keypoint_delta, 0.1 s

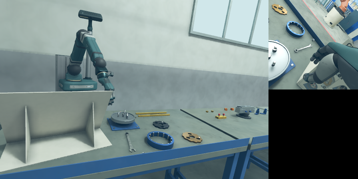R -131 233 805, -1 100 4, 60 4 -80, 42, tips 15 19 124, 21 76 125, 4 76 125. Base. Camera 404, 2 18 98, 100 -10 0

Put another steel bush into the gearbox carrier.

R459474476489499494483502501t501505498i500496500m500498500
